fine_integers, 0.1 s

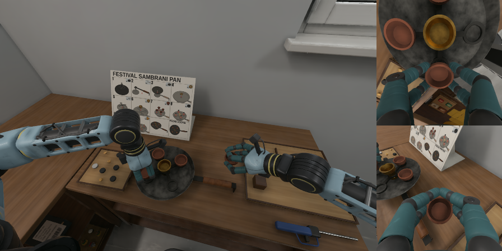R 454 -68 143, 48 66 -57, 81 -58 1, 0, tips 19 -4 130, 19 7 130, -19 30 131, -19 -29 131. L 346 217 107, -1 0 -100, -78 -62 1, 32, tips 19 24 131, 19 -24 131, -19 -23 130, -19 23 131. Base. Head 12 45. Camera 133 17 584, 69 15 -71, 21 -98 0
45431,-6776,14292,-21922,-11318,-11449,0,1861,-445,13011,1857,659,13016,-1857,3012,13100,-1857,-2878,13096,34638,21689,10722,28264,-13635,-98,3151,1873,2415,13078,1857,-2356,13064,-1857,-2347,13037,-1857,2335,13056,0,0,0,2101,7838

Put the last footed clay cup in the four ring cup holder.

45220,-6558,14353,-21853,-11375,-11406,0,1861,444,12581,1857,-795,12294,-1857,1344,12715,-1857,-1217,12707,34639,21663,10484,28248,-13648,-77,1652,1841,1780,12950,1957,-1429,12782,-1757,-1344,12739,-1757,1384,12764,-5,5,2,2104,7838
